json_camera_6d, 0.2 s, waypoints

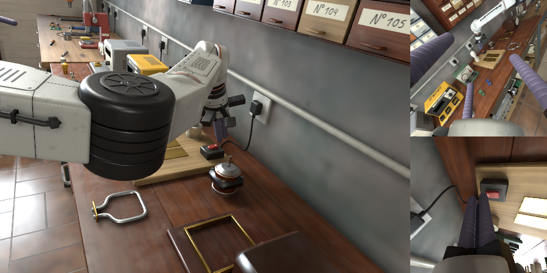R 47 -1 842, 15 73 67, -34 67 -66, 8. L -573 -354 779, 93 31 -18, -35 66 -67, 116. Camera 478, 13 -87 -47
{"right": {"position": [0.047, -0.001, 0.842], "rotation": [0.927, 0.131, -0.351, -0.344, 0.673, -0.655], "gripper": 0.008}, "left": {"position": [-0.573, -0.354, 0.779], "rotation": [0.091, -0.683, -0.724, -0.350, 0.659, -0.666], "gripper": 0.116}}

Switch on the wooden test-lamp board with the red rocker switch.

{"right": {"position": [0.045, 0.010, 0.848], "rotation": [0.927, 0.131, -0.351, -0.343, 0.673, -0.655], "gripper": 0.000}, "left": {"position": [-0.573, -0.354, 0.779], "rotation": [0.090, -0.683, -0.725, -0.350, 0.660, -0.665], "gripper": 0.116}}
